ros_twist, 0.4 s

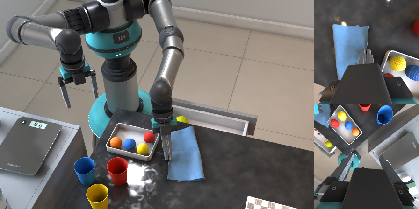R 424 -274 970, 0 0 -100, 0 -100 0, 80. L 615 -70 768, 40 -10 -91, -35 -93 -5, 2. Camera 1386 -457 1923, -63 29 -72, 45 89 -3

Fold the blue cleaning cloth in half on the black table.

right_twist: {linear: {x: 0.000, y: 0.000, z: 0.000}, angular: {x: 0.00, y: 0.00, z: 0.00}}
right_gripper: {position: 0.080}
left_twist: {linear: {x: 0.005, y: 0.022, z: 0.020}, angular: {x: 0.28, y: -0.12, z: 0.00}}
left_gripper: {position: 0.000}
